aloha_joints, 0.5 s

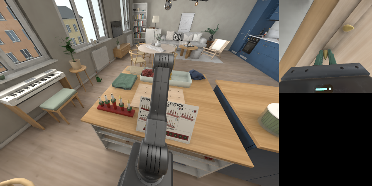R joints -4 57 81 0 42 51, 601 -26 38, 0 0 -100, 73 69 0, 17. Torso joints 544. Base. Head 15 40. Camera -86 22 755, 74 19 -65, 25 -97 0
[-0.072, 0.989, 1.415, 0.004, 0.737, 0.882, 0.15, 0.544, 0.000, 0.000, 0.000, 0.256, 0.700]

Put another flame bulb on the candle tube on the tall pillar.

[-0.075, 0.936, 1.413, 0.004, 0.790, 0.885, 0.08, 0.544, 0.000, 0.000, 0.000, 0.253, 0.700]
